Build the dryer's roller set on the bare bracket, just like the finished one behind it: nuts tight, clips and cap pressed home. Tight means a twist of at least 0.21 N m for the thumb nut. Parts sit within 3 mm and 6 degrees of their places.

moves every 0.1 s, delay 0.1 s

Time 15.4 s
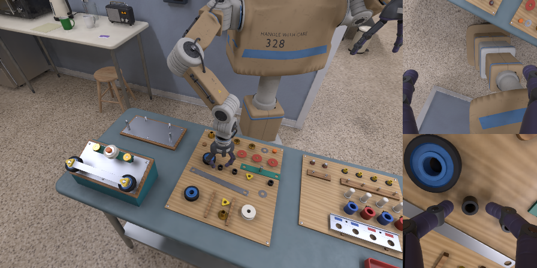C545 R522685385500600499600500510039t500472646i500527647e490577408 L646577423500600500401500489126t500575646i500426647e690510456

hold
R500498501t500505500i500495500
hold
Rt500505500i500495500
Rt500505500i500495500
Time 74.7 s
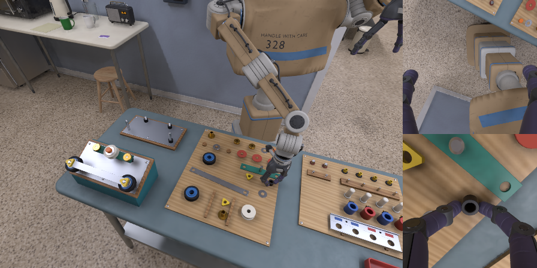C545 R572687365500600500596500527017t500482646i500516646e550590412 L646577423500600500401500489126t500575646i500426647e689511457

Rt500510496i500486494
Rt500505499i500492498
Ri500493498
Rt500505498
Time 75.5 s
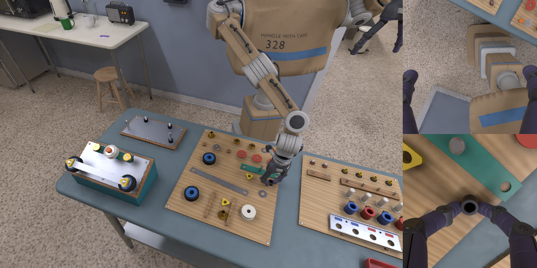C545 R572687365500600500596500527016t500483645i500516646e550590412 L646577423500600500401500489126t500575646i500426647e689511457

R498492503
R498489503
R498487503
R498484504
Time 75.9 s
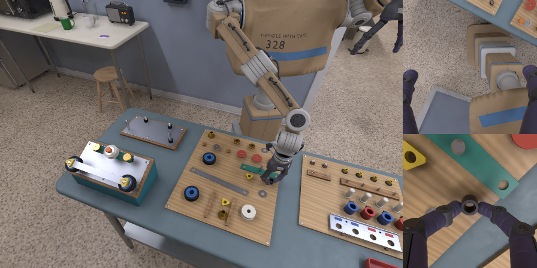C545 R572683365500600500596500527016t500483645i500516646e548586410 L646577423500600500401500489126t500575646i500426647e689511457

R497481506
R494480510
R492479514
R489478518t500506498i500491497
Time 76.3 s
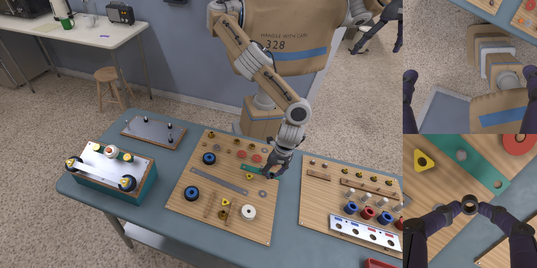C545 R570674370500600499596500527016t500483645i500516646e538577405 L646577423500600500401500489126t500575646i500426647e689511457

R486479521501501500500t500507498i500489496
R481481524501503500500t500508497i500487495
R476483526501504500500t500510496i500485494
R471486526501505500500t500511496i500484494
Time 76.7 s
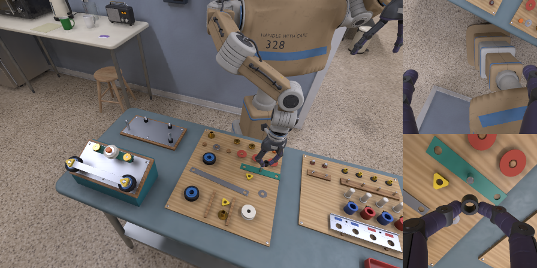C545 R563667378500600499597500524015t500483645i500515646e522569402 L646577423500600500401500489126t500575646i500426647e689511457

R468489525501506500500t500512495i500482492
R465491523501507500500
R463492522501507500500
R464493522501506500500
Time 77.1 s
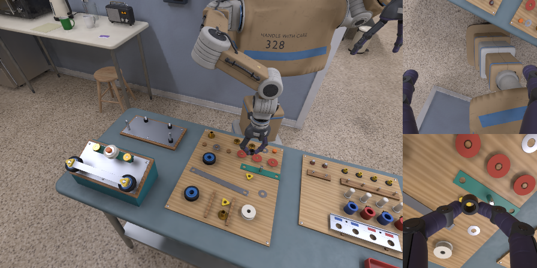C545 R549663388500600499599500514014t500484645i500515646e504566403 L646577423500600500401500489126t500575646i500426647e689511457

R464493521501506500500
R464493520501506500500
R464494520501506501500
R465496520501506501500
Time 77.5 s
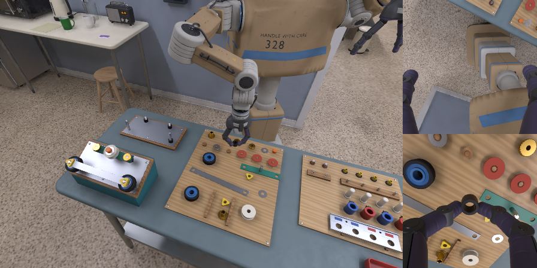C545 R531660398500600499600500504014t500484645i500515646e487565409 L646577423500600500401500489126t500575646i500426647e689511457

R465497519501506500500
R464497519501506500500t500510496i500485494e467497521
R463497519501506501500t500506498i500491497
R463498519501506501500t500504499i500493498
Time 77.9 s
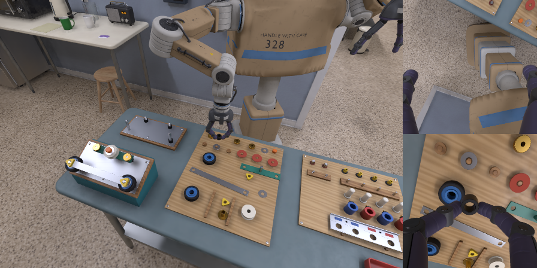C545 R515660406500600500600500495015t500484645i500515646e472564419 L646577423500600500401500489126t500575646i500426647e689510456

R463499518500506500500
R463498517500505500500
R464498517500505501500t500505498
R462499516500506501500
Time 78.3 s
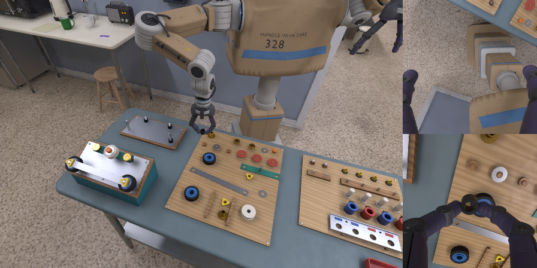C545 R498659413500600500599500486016t500483646i500515646e458566434 L646577423500600500401500489126t500575646i500426647e689510456

R461499516500506500500
R462499516500506500500
R464499515500506501500
R464499514500506501500
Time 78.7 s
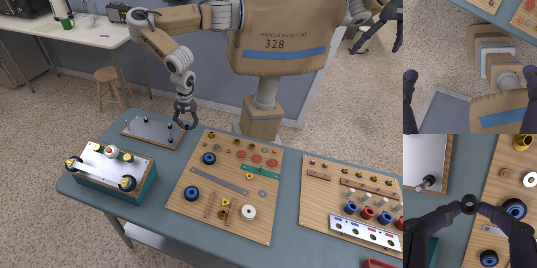C545 R483660419501600500598499478015t500483645i500515646e449568454 L646577423500600500401500489126t500575646i500426647e689510456

R464498514500506501500t500506498i500491497
R463498515500506501500t500505498i500492497
R463499515500506501500t500506498i500491497
R462499515500506501500t500505498i500492497
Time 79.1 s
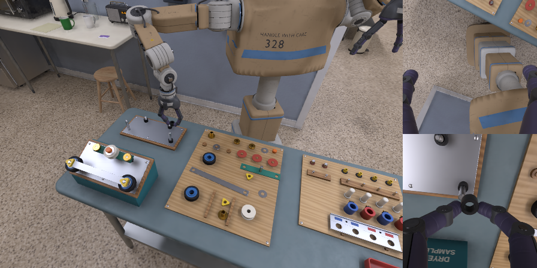C545 R466660425500600500595500469015t500483645i500515646e446571470 L646577423500600500401500489126t500575646i500426647e690510456

R463500514500506501500t500506498i500491497e499498523
R463500514500506501500e500492518
R463499514500506501500t500507497i500489496 Le498502500
R463499513500506501500t500508497i500487495e500491512
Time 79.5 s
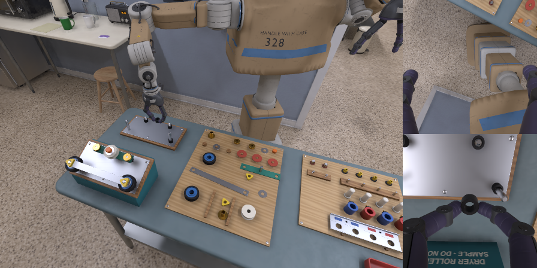C545 R447661432500600500591500460015t500484645i500515646e446571480 L646578423500600500401500489126t500575646i500426647e690510456

R463499513500506501500t500510496i500485494 Le497502501
R464499512500506501500t500511496i500484493e500492504
R466501512500506501500t500512495i500482492
R468501511t500510496i500485494
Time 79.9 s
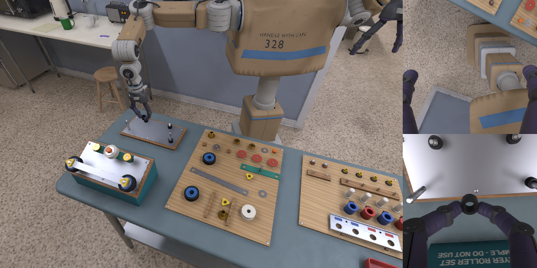C545 R433661436500600500588500452014t500484645i500515646e446567482 L646577423500600500401500489126t500575646i500426647e690510456

R472502510500501501500t500511496i500483493
R474502509i500482493
R475502509
R479503508
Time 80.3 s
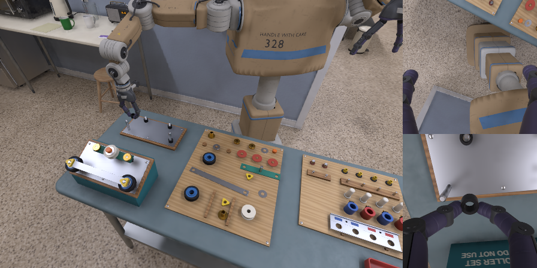C545 R419663440500600500588500452014t500484645i500514646e446567480 L646577423500600500401500489126t500575646i500426647e690511456

R484505507t500508497i500489496
R488506505t500507498i500491497
R491505504t500505499i500493498
R493503504
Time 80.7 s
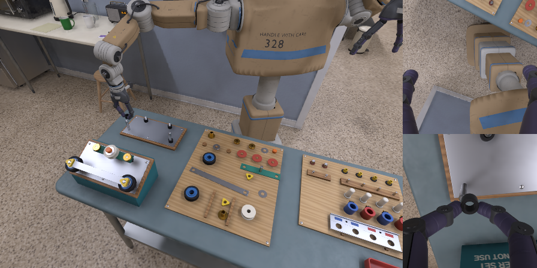C545 R414665442500600500588500452015t500484646i500515647e446568476 L646577423500600500401500489126t500575646i500426647e690511456

R495502503t500505498
hold
hold
hold
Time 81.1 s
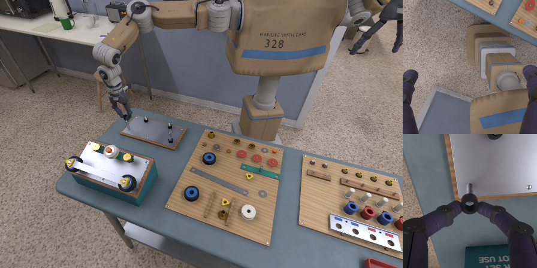C545 R413666443500600500588500452015t500483646i500515647e446568475 L646577423500600500401500489126t500575646i500426647e690511456

R501499501
R501501500
R501503500
R501504500
R501504500
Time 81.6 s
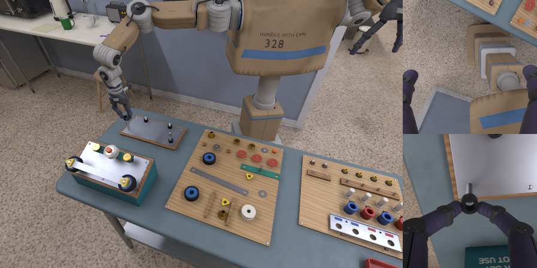C545 R413668442500600500588500452015t500484646i500515647e446569474 L646577423500600500401500489126t500575646i500426647e690511456

R501503501
R501503501
R501503501
R501503502
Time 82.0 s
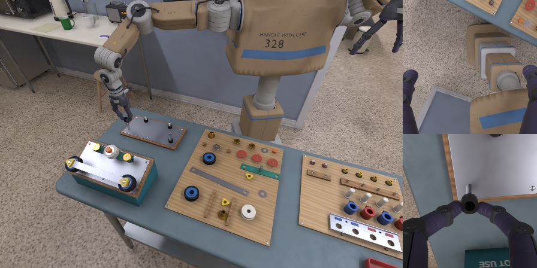C545 R413671442500600500588500452015t500484646i500515647e446569473 L646577423500600500401500489126t500575646i500426647e690511456

R501503502
R501503502
R502503501
R502504501
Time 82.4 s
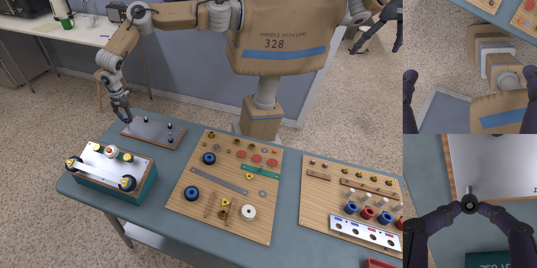C545 R413673442500600500588500452015t500483646i500515647e446570472 L646577423500600500401500489126t500575646i500426647e690511456

R501504502
R501503501t500506498i500492497
R501503501t500505498i500493497
R501503501
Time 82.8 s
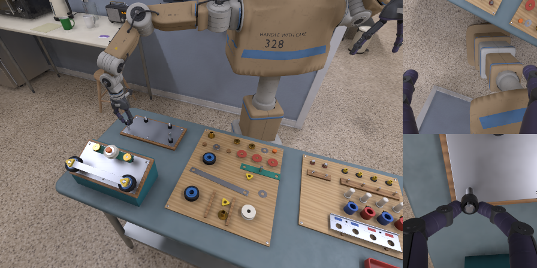C545 R413675442500600500588500452015t500483646i500515647e446570470 L646577423500600500401500489126t500575646i500426647e690511456

R501503501
R501503502
R501503502
R501504501
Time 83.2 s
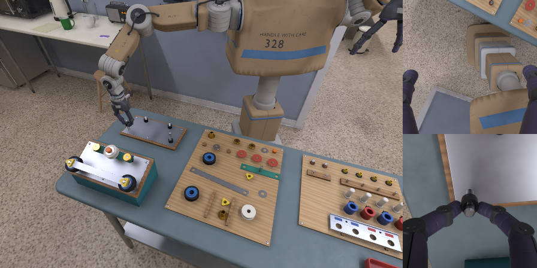C545 R413677442500600500588500452015t500483645i500515646e446571469 L646577423500600500401500489126t500575646i500426647e690511456

R501504501
R501504501
R501503501
R501503501
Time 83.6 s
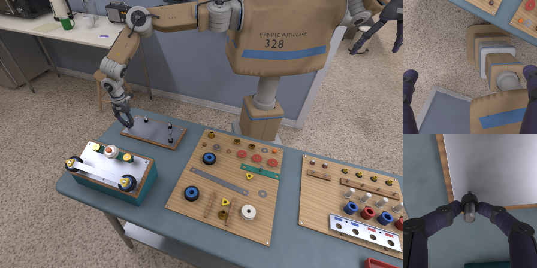C545 R413680442500600500588500452015t500484645i500515646e447572467 L646577423500600500401500489126t500575646i500426647e690511456

R501504501
R501504501
R501503501
R501503501
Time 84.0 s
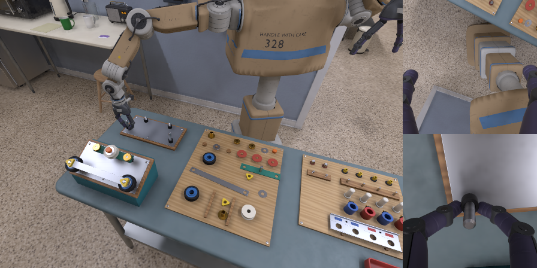C545 R412682442500600500588500452015t500484645i500515646e447573465 L646577423500600500401500489126t500575646i500426647e690511456

R502503501
R502503501
R501503502
R501502502
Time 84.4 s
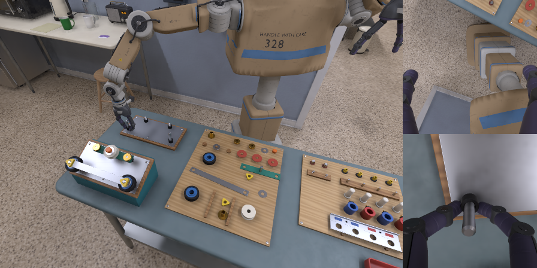C545 R413685442500600500588500452015t500483645i500515646e447573464 L646577423500600500401500489126t500575646i500426647e690511456

hold
R501498501t500506498i500492498
Ri500491497
Rt500507498
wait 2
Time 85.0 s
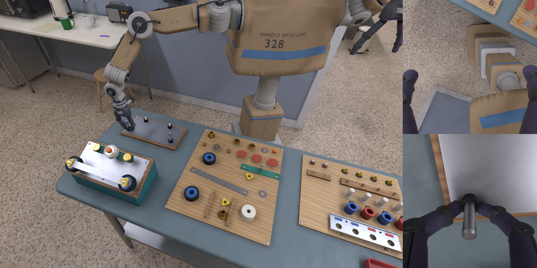C545 R413685442500600500588500452017t500483646i500516646e447574464 L646577423500600500401500489126t500575646i500426647e690511456

hold
Rt500504498i500494498
Rt500501500i500499500
Rt500498500i500502500
Rt500496500i500504500
Rt500493500i500507500
Rt500490500i500511500
Rt500494500i500512500
Ri500511500
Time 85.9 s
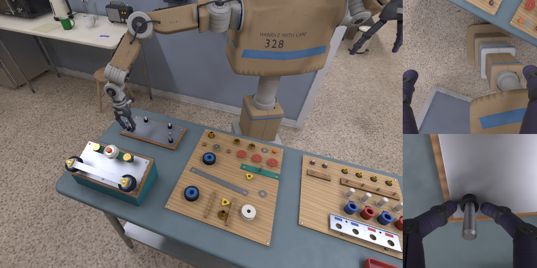C545 R413685442500600500588500452036t500473646i500526646e447574464 L646577423500600500401500489126t500575646i500426647e690511456

R501496501i500508500
R501491501
R501486501i500498500
R501480501i500496500
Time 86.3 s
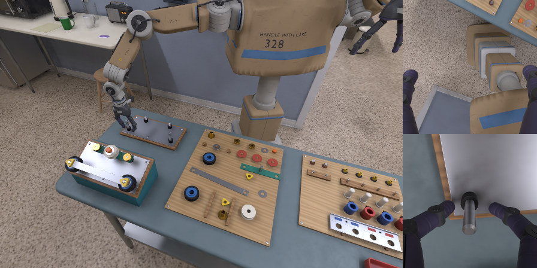C545 R412681442499600500588501452041t500473646i500531646e447572466 L646577423500600500401500489126t500575646i500426647e690511456

R501476501i500495500
R501475501
R501476501
R501480501i500499501
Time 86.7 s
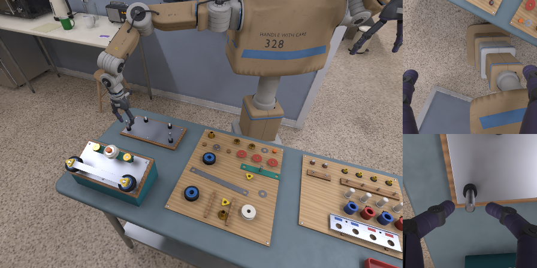C545 R412671442499600500588501452037t500473646i500527646e446569472 L646577423500600500401500489126t500575646i500426647e690511456

R501486500
R501492501
hold
R501498501
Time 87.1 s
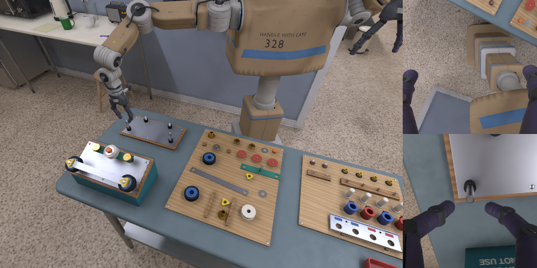C545 R412669442500600500588500452036t500473646i500526647e446568474 L646577423500600500401500489126t500575646i500426647e690511456

hold
R502498501t500492501i500508500
R505496501t500490501i500510500
R508493500t500491500
R512491498
R516490497
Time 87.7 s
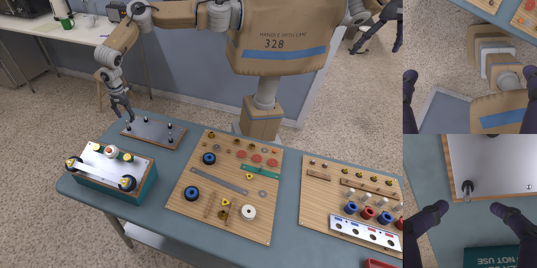C545 R415667441499600500588501452055t500463646i500535647e446567476 L646577423500600500401500489126t500575646i500426647e690511456

R521490496500499500500
R526492495500497499500
R530496493500495499500
R534498492500494500500
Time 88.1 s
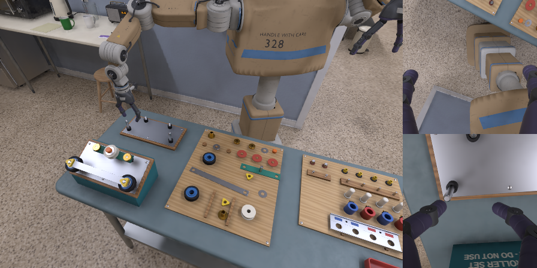C545 R426664438500600500590501456056t500463646i500536647e446566480 L646577423500600500401500489126t500575646i500426647e690511456

R539498490499493500500
R542498488500493499500
R542498489500493499500
R544499490500492499500
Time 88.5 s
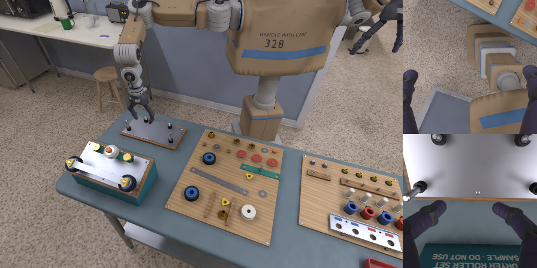C545 R441664433499600500593501464056t500463646i500536647e446566478 L646577423500600500401500489126t500575646i500426647e690510456

R544499490500492499500
R544498490500492499500
R544497490500493499500
R544497489500493499500
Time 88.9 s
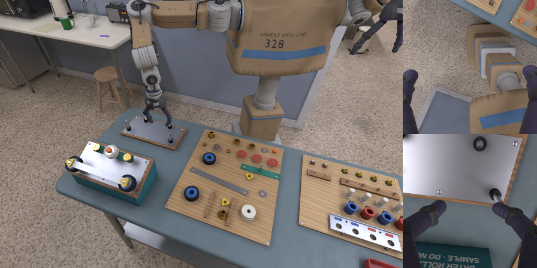C545 R462664428500600500597500476057t500463646i500536647e446568471 L646577423500600500401500489126t500575646i500426647e690510456

R544498489500492500500
R543499489500492500500
R543499488500492499500
R542500489500492499500
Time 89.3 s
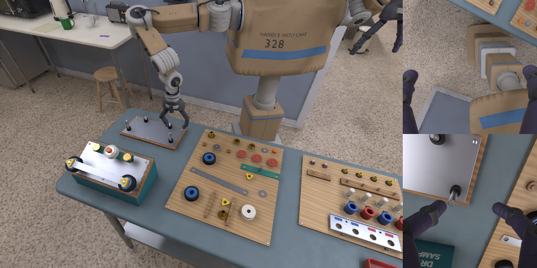C545 R481664422500600500599500488057t500463646i500536647e449571456 L646577423500600500401500489126t500575646i500426647e689510456

R542501490500493500500
R543501490500493500500e519507457
R543500489500492500500
R543501488500492499500e528499456
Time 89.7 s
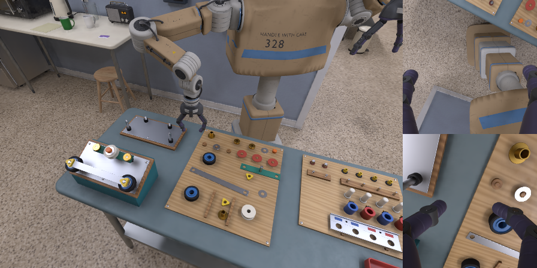C545 R500665416499600500600501500057t500463646i500536647e457575437 L646577423500600500401500489126t500575646i500426647e690510456

R543502489500493499500e532495457
R542501489500493500500e535496459
R542501491500493500500e538496463
R542502491500492500500
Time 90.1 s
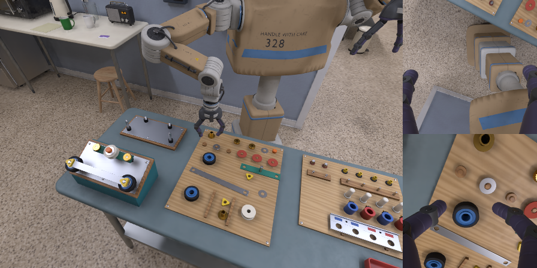C545 R518666411500600500599500511057t500463646i500536647e472573419 L646577423500600500401500489126t500575646i500426647e689510456

R542504491500492500500
R541508492500493499500e539507477
R535512493499493499500
R529514494499494500500
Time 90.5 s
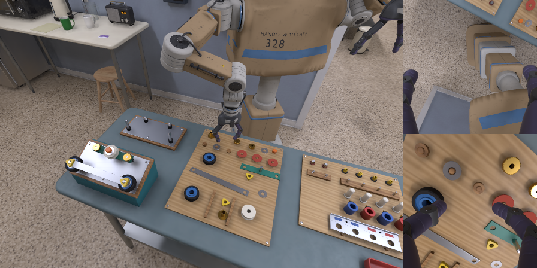C545 R535670407500600500597500522057t500463646i500536647e489576409 L646577423500600500401500489126t500575646i500426647e689511456

R525514494499495500500
R522514495500496499500
R518512496
R514509498
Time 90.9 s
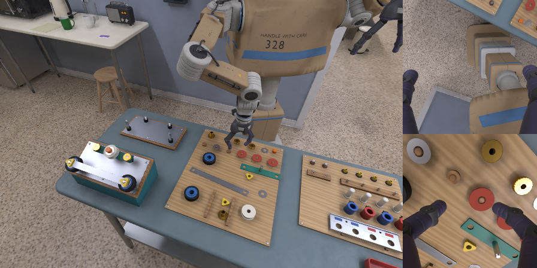C545 R544676404500600501596500528057t500463646i500536647e499581406 L646577423500600500401500489126t500575646i500426647e689511456

R509505499
R505503500
hold
R501499501
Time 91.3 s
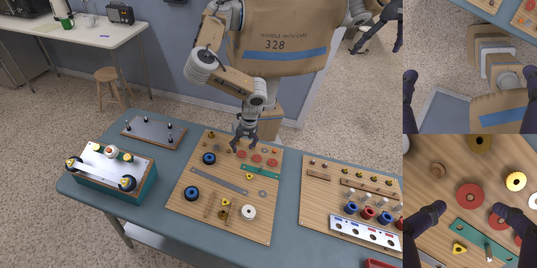C545 R548679403500600500596500528057t500463646i500536647e502582405 L646577423500600500401500489126t500575646i500426647e689511456

hold
hold
hold
R499499501
R498499501
